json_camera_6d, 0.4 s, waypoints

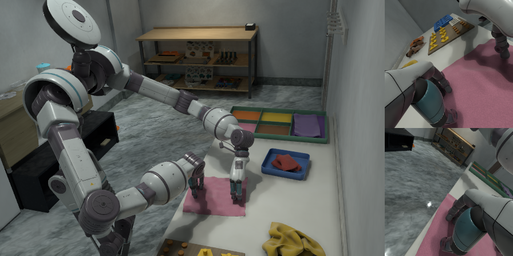R 19 293 1641, 8 89 45, 20 -46 87, 43, tips 21 26 153, 30 89 155, 5 90 154. L 203 298 1601, 8 89 46, 18 -46 87, 43, tips 21 -26 153, 30 -89 154, 6 -90 154. Base. Camera 1024, -7 -89 -45
{"right": {"position": [0.019, 0.293, 1.641], "rotation": [-0.976, -0.024, 0.215, 0.202, -0.457, 0.866], "gripper": 0.043, "thumb": [0.021, 0.026, 0.153], "index": [0.030, 0.089, 0.155], "middle": [0.005, 0.090, 0.154]}, "left": {"position": [0.203, 0.298, 1.601], "rotation": [-0.980, -0.017, 0.196, 0.182, -0.463, 0.867], "gripper": 0.043, "thumb": [0.021, -0.026, 0.153], "index": [0.030, -0.089, 0.154], "middle": [0.006, -0.090, 0.154]}, "base": [0.000, 0.000, 0.000]}

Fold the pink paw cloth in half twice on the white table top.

{"right": {"position": [0.019, 0.296, 1.642], "rotation": [-0.976, -0.024, 0.215, 0.202, -0.450, 0.870], "gripper": 0.010, "thumb": [0.023, 0.053, 0.147], "index": [0.030, 0.072, 0.150], "middle": [0.007, 0.081, 0.152]}, "left": {"position": [0.204, 0.300, 1.603], "rotation": [-0.980, -0.017, 0.196, 0.181, -0.470, 0.864], "gripper": 0.010, "thumb": [0.023, -0.052, 0.147], "index": [0.030, -0.074, 0.151], "middle": [0.006, -0.082, 0.152]}, "base": [0.000, 0.000, 0.000]}
